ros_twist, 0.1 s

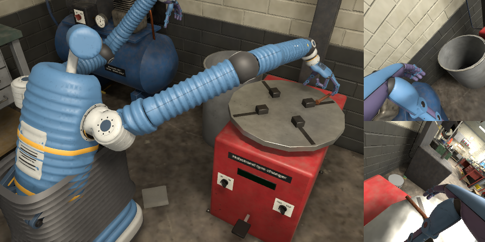R 951 -800 738, 14 -1 -99, -6 -100 0, 116, tips 15 -27 139, 24 111 142, 6 111 142, -8 31 71. L 901 22 923, 0 0 -100, -100 0 0, 116, tips 15 27 139, 23 -111 142, 6 -111 142, -11 -112 137. Camera -512 -952 1584, 66 43 -62, 54 -84 -1

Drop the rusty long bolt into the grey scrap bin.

right_twist: {linear: {x: -0.002, y: -0.011, z: 0.002}, angular: {x: 0.09, y: 0.05, z: -0.09}}
right_gripper: {position: 0.114}
right_thumb: {thumb_x: 0.000, thumb_y: 0.031, thumb_z: 0.008}
right_index: {index_x: 0.000, index_y: -0.036, index_z: 0.000}
right_middle: {middle_x: 0.000, middle_y: -0.035, middle_z: 0.000}
right_ring: {ring_x: 0.000, ring_y: 0.000, ring_z: 0.000}
left_twist: {linear: {x: 0.000, y: 0.000, z: 0.000}, angular: {x: 0.00, y: 0.00, z: 0.00}}
left_gripper: {position: 0.116}
left_thumb: {thumb_x: 0.000, thumb_y: 0.000, thumb_z: 0.000}
left_index: {index_x: 0.000, index_y: 0.000, index_z: 0.000}
left_middle: {middle_x: 0.000, middle_y: 0.000, middle_z: 0.000}
left_ring: {ring_x: 0.000, ring_y: 0.000, ring_z: 0.000}
